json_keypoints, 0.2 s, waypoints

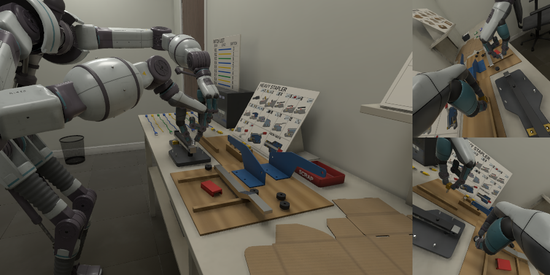R 610 -302 123, 4 1 -100, 99 15 4, 1, tips 22 43 153, 24 73 154, 9 56 79. L 689 -105 145, 0 2 -100, -36 93 2, 0, tips 22 -44 153, 24 -74 155, 9 -56 79. Camera 534 -1143 385, 14 95 -30, 99 -14 0
{"right": {"points": [605.7, -303.1, 242.9, 599.3, -303.6, 122.6, 620.5, -300.3, 123.4], "thumb": [21.7, 42.5, 153.1], "index": [24.1, 72.8, 154.4], "middle": [8.7, 55.9, 78.7]}, "left": {"points": [688.3, -107.7, 265.4, 685.1, -95.5, 145.7, 692.3, -114.2, 145.2], "thumb": [21.8, -44.2, 152.7], "index": [23.9, -73.6, 154.8], "middle": [9.1, -55.8, 79.1]}}

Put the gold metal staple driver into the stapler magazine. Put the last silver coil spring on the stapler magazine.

{"right": {"points": [600.6, -261.8, 243.8, 595.0, -262.4, 123.5, 614.7, -259.1, 124.2], "thumb": [23.9, 51.8, 150.7], "index": [25.0, 63.9, 151.5], "middle": [8.7, 56.1, 78.8]}, "left": {"points": [654.2, -75.2, 265.7, 650.4, -63.9, 145.9, 657.5, -82.6, 145.6], "thumb": [22.8, -53.7, 149.8], "index": [26.1, -63.5, 151.7], "middle": [9.1, -55.9, 79.2]}}
